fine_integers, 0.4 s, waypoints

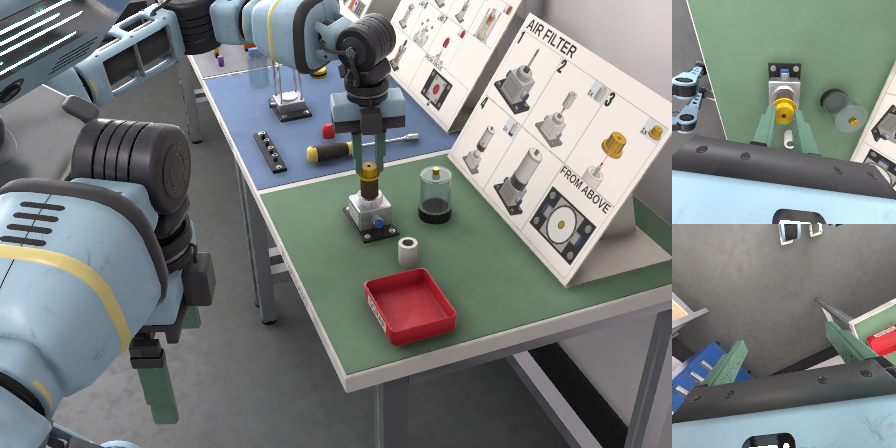R 380 -206 264, 0 0 -100, 0 100 0, 110. L 564 382 117, 0 0 -100, 99 13 0, 23. Base. Camera 558 -724 774, -4 82 -57, 100 1 -5
37959,-20649,26357,2,31415,4,11000,56360,38151,11716,-20683,-23610,18,2308,0,0,0

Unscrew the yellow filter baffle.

37962,-20656,26339,2,31416,3,11000,56368,38152,11719,-16801,-26503,28,3808,6,1,3
